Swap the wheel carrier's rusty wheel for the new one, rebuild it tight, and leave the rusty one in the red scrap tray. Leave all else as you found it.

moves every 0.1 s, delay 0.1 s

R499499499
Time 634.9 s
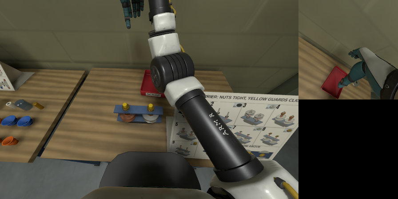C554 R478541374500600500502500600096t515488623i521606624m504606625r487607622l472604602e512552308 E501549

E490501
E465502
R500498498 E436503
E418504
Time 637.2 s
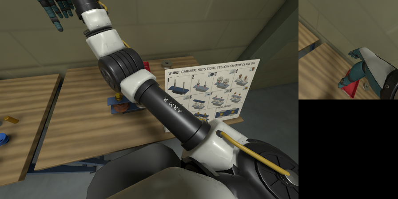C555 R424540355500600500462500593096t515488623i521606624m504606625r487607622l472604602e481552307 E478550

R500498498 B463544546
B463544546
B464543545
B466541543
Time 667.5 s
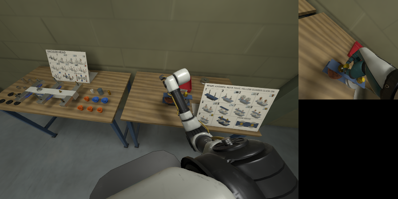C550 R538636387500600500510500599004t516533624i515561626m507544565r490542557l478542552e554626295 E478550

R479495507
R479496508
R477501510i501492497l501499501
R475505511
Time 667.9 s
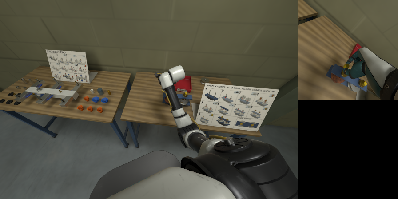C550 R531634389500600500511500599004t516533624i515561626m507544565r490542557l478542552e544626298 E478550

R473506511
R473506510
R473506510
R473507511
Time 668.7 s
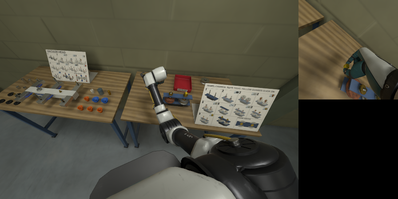C550 R510643400500600499511500599004t516533624i516560625m507544565r490542558l479541553e522622302 E478550

R478525508
R478525508t500509498i501491497l500501499
R483524506t501510498i502490497m499501499r500501499
R487525503t501512497i502488496l500501499
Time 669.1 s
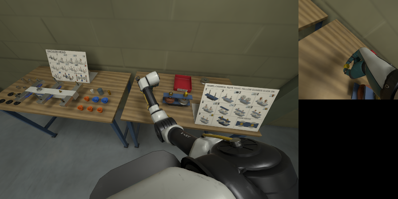C550 R502653403500600500511500599004t515533624i516560625m507544565r490542558l479541553e516620303 E478550

R490525502t501513496i502487495m500501498r500501499
R491523502t500508497i501491497l500500499
R494518501t500506498i501494498m500499500
R497513499m500499501l501500501
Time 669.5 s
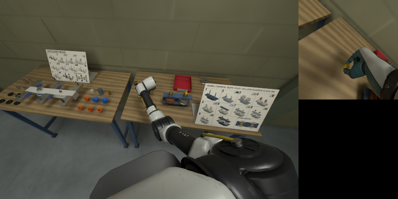C550 R496665406500600500511500599004t515533624i516560625m507545563r490543557l478542551e514618303 E478550

R499509499m500499502r500499501
R500508499l501499501
R500504499
hold
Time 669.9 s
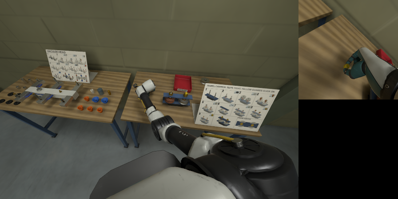C550 R496671406500600500511500599004t515533624i516560625m507544565r490542557l479541552e514618304 E478550

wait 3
R499499499
R499500498
R500500498
R500501498
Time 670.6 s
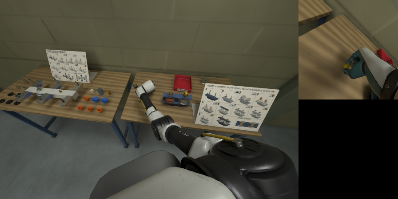C550 R496671406500600500511500599004t515533624i516560625m507544565r490542557l479541552e513618304 E478550

R500501499
R500501499
R499501499
R499501499
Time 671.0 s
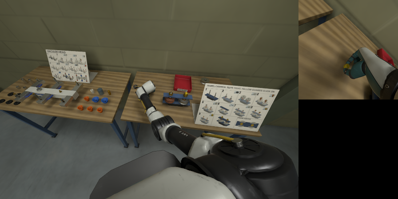C550 R496673406500600500511500599004t515533624i516560625m507544565r490542557l479541552e514618304 E478550

R499500499
R499500499
R500500498
R500500498
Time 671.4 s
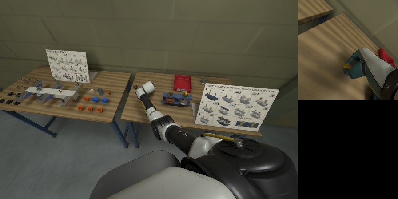C550 R496674406500600500511500599004t515533624i516560625m507544565r490542557l479541552e514618304 E478550

R500500499
R499501499
R500498499
Rt501508498i501492498
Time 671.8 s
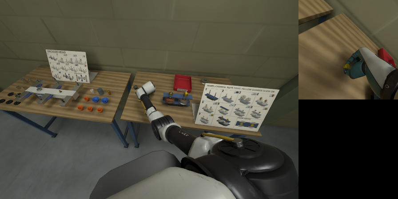C550 R496674406500600500511500599004t515533624i516560625m507544565r490542557l479541552e514618304 E478550

Rm500501499l500501500
hold
R499498498r499501499
hold
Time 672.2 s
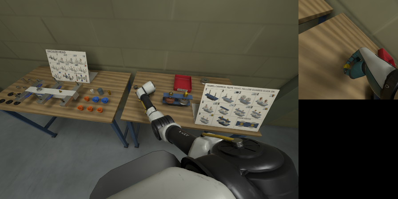C550 R496674406500600500511500599005t515533624i516560625m507545564r490542557l478541552e514618304 E478550

Rl500500499
Rt500504499i500496499
Rt500499500i500501500r501499500l500500501
Rt500497500i500502500l500500501
Rt500496500i500504500
Rt500489500i499512500m500500502r500499502l501499502
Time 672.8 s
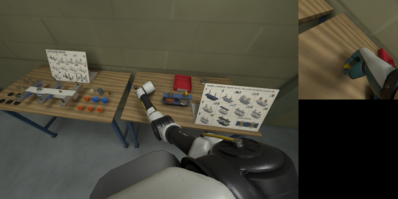C550 R496674406500600500511500599007t515531624i516561625m507545564r490542557l478542552e514618304 E478550

Rt500491500i499513500m500499506r500499504l501498503
Ri499512499m500500505l500499502
Ri500504500m499500506l501498503
Ri500499500m499499505r500500502l501498503
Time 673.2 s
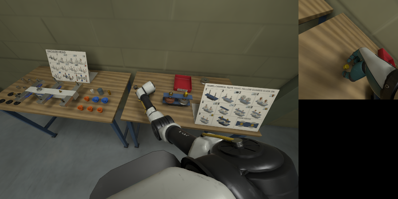C550 R496674406500600500511500599023t515522624i515574625m507544569r490541560l478540555e514618304 E478550

Ri500497500
Ri500497500m500500502r500500502l500500502
Rm500500501r499500502
hold
Rm500500501r500500502l500501501
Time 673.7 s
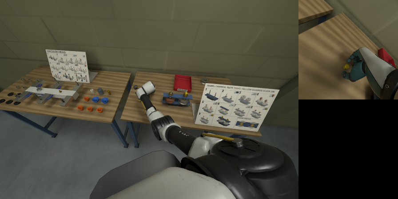C550 R496674406500600500511500599022t514521624i515573625m506543574r490541564l479538559e514618304 E478550

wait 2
R499492499r500499501
R499486499
R499483499
R500482498
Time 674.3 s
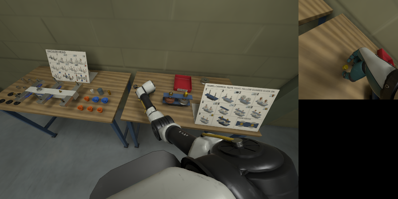C550 R496671406500600500511500599022t514521624i515573625m506543574r490540566l479539559e513618304 E478550

R503475497
R505466495
R507461494
R508461494
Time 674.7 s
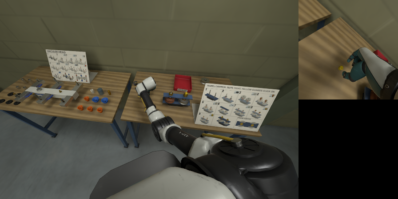C550 R497662405500600500511500599022t514521624i515573625m506543574r490540566l479539559e514619303 E478550

R513465494
R519469492
R523472491
R524472491
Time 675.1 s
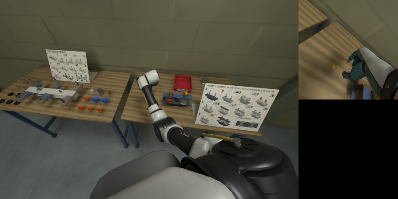C550 R501649403500600500511500599022t514521624i515573625m506543574r490540566l479539559e517620303 E478550

R523472492
R524474491
R533480487
R542487483
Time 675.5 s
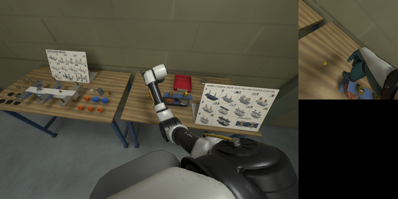C550 R511638400500600500511500599022t514521624i515573625m506543574r490540566l479539559e524621303 E478550

R548492482
R549493482
R548493483
R547493483
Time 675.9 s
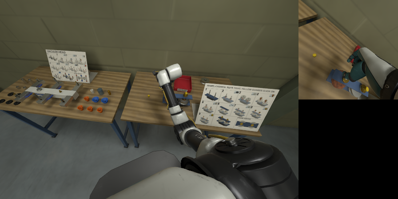C550 R531634393500600500511500599022t515521624i515573625m506543574r490540566l479539559e544625300 E478550

R544496485
R542499487
R542502488
R541503489
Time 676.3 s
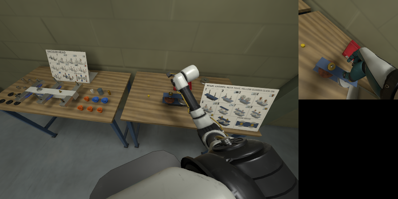C550 R550633387500600500511500599022t515521624i515573625m506543574r490540566l479539559e571620295 E478550

R528503491
R514504494
R507506496
R505507497
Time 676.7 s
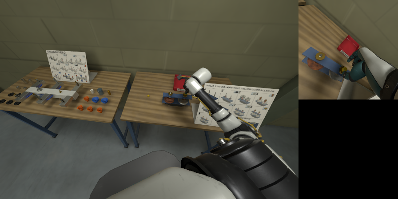C550 R562635384500600500511500599022t515521624i515573625m506543574r490540566l479539559e591608288 E478550

R504504498
hold
hold
hold
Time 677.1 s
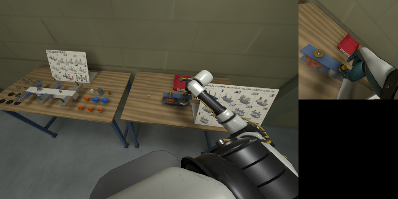C550 R564637383500600500511500599022t515521624i515573625m506543574r490540566l479539559e595606286 E478550

hold
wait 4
R499499501
hold
hold
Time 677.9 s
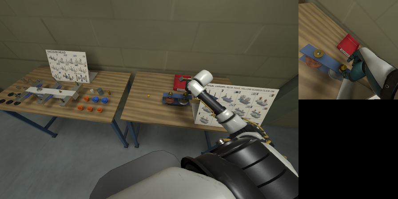C550 R564637384500600500511500599022t515521624i515573625m506543574r490540566l479539559e594606286 E478550

hold
R499504499t500502500i500498500
R500508499t501507499i501493499m500500499r500500499l500500499
R500510499t500502500i500498500m500501500r500501500l500500501
R500509499t501506499i501494499m500500499r500501499l500500499
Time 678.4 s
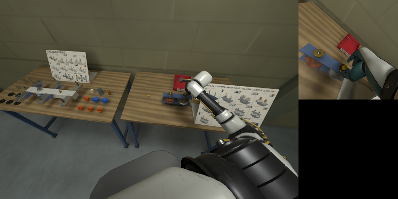C550 R565639383500600500511500599019t515523624i515571625m506543574r490540566l479539559e593607286 E478550

R499507500t500501500i500499500m500500501r500500501l500500501
R499504500t500506499i500494499m500500499r500500499l500500499
R499501500500500500500t500500501i499500500m500500501r500500501l500500501
Rt500505499i500494499m500500499r500500498l500500499
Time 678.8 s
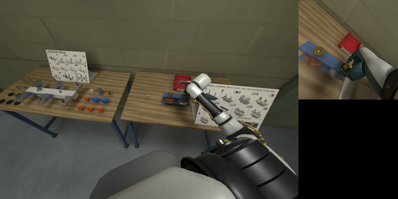C550 R565643384500600500511500599013t515527624i516567625m506543573r490540566l479539559e592610285 E478550

Rt500496501i500503501m500500501r500500501l500500501
hold
hold
Rt500505500i500496500
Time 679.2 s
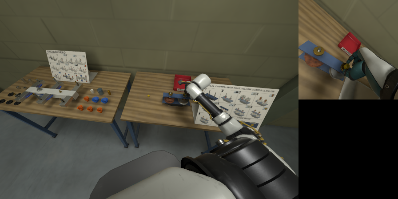C550 R565643383500600500511500599012t515528624i516566625m506543573r490540565l478539559e592610285 E478550

hold
hold
Rt500504500i500496500
Rt500499500i500496500
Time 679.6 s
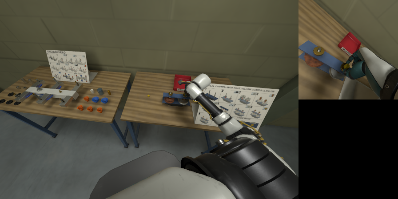C550 R565643383500600500511500599008t515530624i516564625m506543574r490540566l478539560e592610285 E478550

Ri500496500
Rt500502500i500499500
Rt500507498i500495498m500500499r500500499l501500499
Rt500512497i501491497m500500497r500500497l501500497
Rt501511497
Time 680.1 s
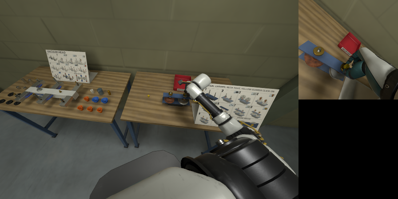C550 R565643384500600500511500599007t515530625i516561626m506543574r490540566l478539560e592610285 E478550

Ri501491497m500500497r500500497l501500497
Rm500500497r500500497l501500497
Rm500500497r500500497
Rm500500497r500500497l500500498
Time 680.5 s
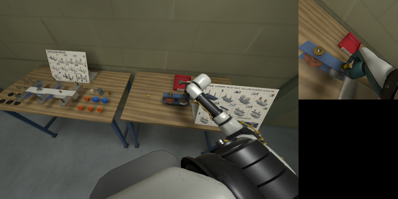C550 R565643383500600500511500599005t515532624i516560625m506544570r490540562l480539556e592610285 E478550

Rm500500497r500500497l500500498
Rt502512497i502490497m500500497l500500498
Rt502514496i502488496m500500497r500501498l500501498
R499497500i502487496m500500497
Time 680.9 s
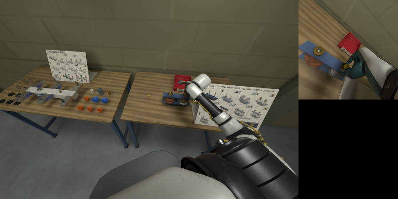C550 R565643383500600500511500599005t515532624i516560625m506544566r491540559l479539553e592610285 E478550

R499496500m500501498r499501498l500501499
R499495500m500501498r499501499l500501499
R498495500t501513496i502489496
R498494500t501514495i502488495r500501499l500501499
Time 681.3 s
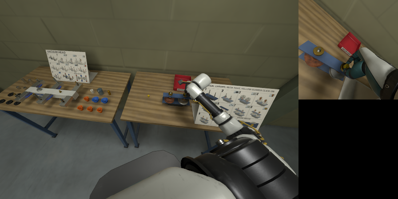C550 R565643383500600500511500599005t515532624i516560625m507544564r490541557l479541552e592609285 E478550

R499493499
R499492499
R499495499t501512497i501490497r500501499
R499496500
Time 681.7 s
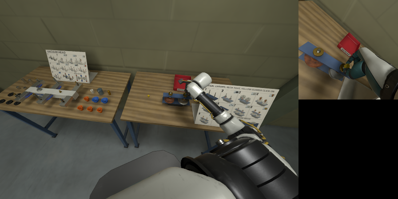C550 R565641383500600500511500599004t515533624i516560625m507545563r490542556l478542551e593608285 E478550

R499495500
R499494499i502487496
R499493499
R499494500
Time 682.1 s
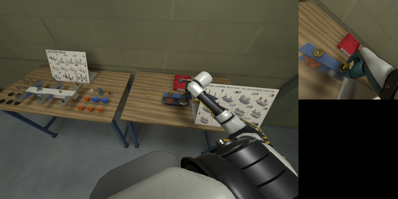C550 R565639383500600500511500599004t515533624i515561625m507545563r490543555l478542551e594607286 E478550

R499496500
Rt501513496
hold
hold
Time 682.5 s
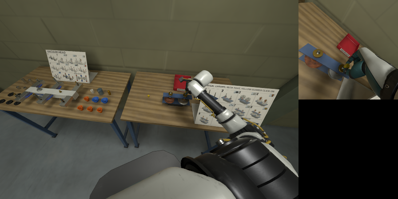C550 R565638384500600500511500599004t516533624i516560625m507545562r490543555l478542551e594606286 E478550

R496495501t501511496i502489496
R492491502t500510497i501490497
R490490502t500509497i502491497
R489491503
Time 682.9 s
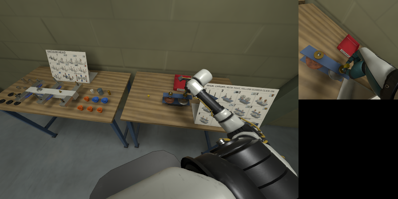C550 R563636384500600500511500599005t516533624i516561625m507545562r490543555l478542551e592607287 E478550

R480494507t500508498
R469496511i501492498
R462498512
R461498512t500508498
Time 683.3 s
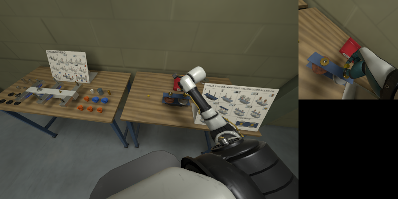C550 R554634388499600500511500599005t516533624i516561625m507545562r490543555l478542551e579616292 E478550

R462498512t500507498i501491497
R464498512
R464503512
R463508512
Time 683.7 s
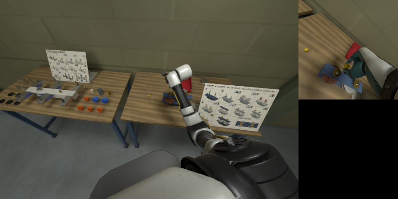C550 R539634393500600500511500599005t516533624i516560625m507545562r490543555l478542551e556623299 E478550

R462511512
R462512512
R463511512
R464512512
